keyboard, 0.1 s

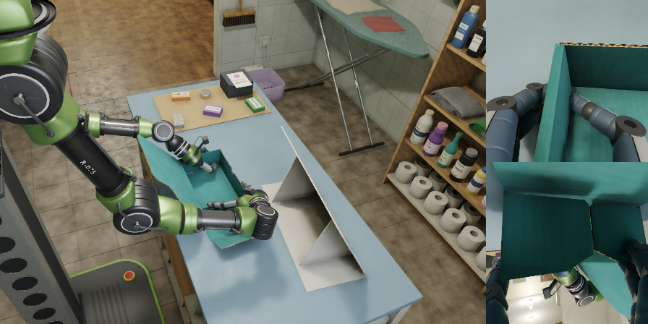R 7 959 843, -64 49 60, -68 -1 -73, 126, tips 0 -76 146, 12 74 147, -12 69 149. L -52 1006 1040, 61 69 40, 44 12 -89, 6, tips 0 9 141, 12 -15 145, -12 -14 143. Base. Camera 1025, 4 69 72, 100 -6 0

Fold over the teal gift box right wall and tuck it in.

R> x12 L> r7 w1 k1 l1 x6 thumb 0 6 3 index 0 -8 3 middle 0 -7 2
